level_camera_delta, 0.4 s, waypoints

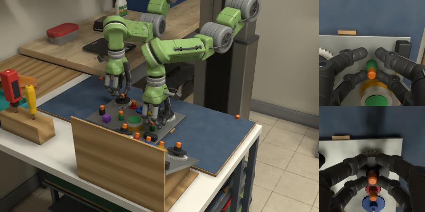R -158 725 1350, 0 100 0, 54 0 84, 10, tips 18 -13 146, 18 13 147, -18 14 148, -18 -13 147. L -15 733 1151, 0 100 0, -53 0 -85, 9, tips 19 11 147, 18 -14 146, -18 -14 147, -18 14 147. Base. Camera 793, 0 50 86, 100 1 0

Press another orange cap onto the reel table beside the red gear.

R500500500500500500490t500506500i500492500m500501499r500500499 L500500500500500500491t500494500i500506500m500500499r500500499 B500500500
